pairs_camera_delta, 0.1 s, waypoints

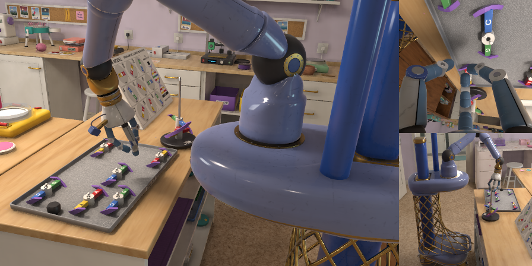R -194 39 955, 23 82 52, -52 -35 78, 19, tips 0 -30 147, 10 6 146, -10 5 147. Base. Camera 1270, 4 -92 -38

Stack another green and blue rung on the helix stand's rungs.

position x=-9 y=+23 z=-44 rotation rx=+0.2 ry=-14.0 rz=-5.5 grip=+1 thumb thumb_x=+0 thumb_y=+0 thumb_z=-1 index index_x=+0 index_y=+0 index_z=+0 middle middle_x=+0 middle_y=+0 middle_z=+0 | base forward=+0 left=+0 turn_left=+0.0
